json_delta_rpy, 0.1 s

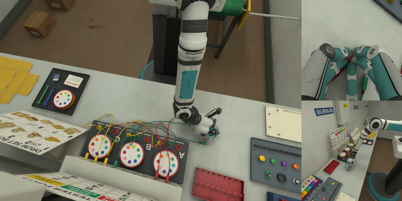R 593 331 32, 8 70 -71, 92 -32 -22, 17, tips 0 -17 147, 15 -4 146, 9 13 147, -10 14 148, -15 -6 146. Base. Camera 808 116 819, -37 -15 -92, -24 97 -6

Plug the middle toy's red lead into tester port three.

{"arm": {"grip": 0.02, "index": {"index_x": 0.7, "index_y": -0.9, "index_z": -0.2}}}
